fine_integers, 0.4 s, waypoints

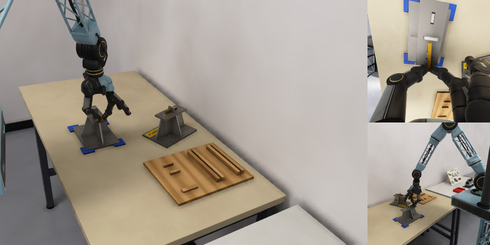R 500 346 950, 8 6 -100, 97 21 9, 1, tips 0 -13 175, 30 95 176, 0 11 177, -30 100 175. Camera 269 -901 1614, 37 79 -48, 92 -39 6
50016,34585,95028,19538,24234,1436,145,0,-1341,17506,3034,9485,17641,0,1134,17732,-3034,9992,17464

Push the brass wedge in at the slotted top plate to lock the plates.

50119,35250,94893,19573,24238,1487,0,0,382,16637,3034,9448,17657,0,-1750,16239,-3034,9965,17479
